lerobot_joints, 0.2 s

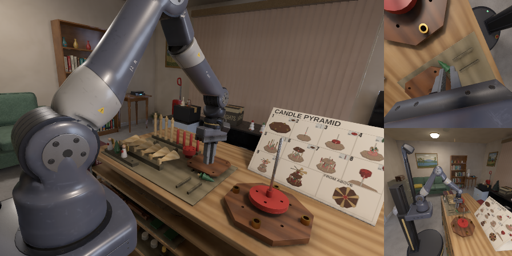R joints 6 42 87 -5 57 102, 493 -62 977, -12 -6 -99, -96 27 10, 14. Torso joints 589. Base. Camera -52 -377 1287, 77 57 -30, 61 -79 7
{"j1.pos": 6.0, "j2.pos": 41.9, "j3.pos": 87.5, "j4.pos": -4.9, "j5.pos": 57.2, "j6.pos": 102.5, "grip.pos": 12, "t1.pos": 589.2, "forward.pos": 0.0, "left.pos": 0.0, "turn_left.pos": 0.0}

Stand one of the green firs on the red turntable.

{"j1.pos": 6.4, "j2.pos": 42.5, "j3.pos": 86.8, "j4.pos": -1.3, "j5.pos": 57.8, "j6.pos": 92.2, "grip.pos": 12, "t1.pos": 589.2, "forward.pos": 0.1, "left.pos": 0.2, "turn_left.pos": 0.0}
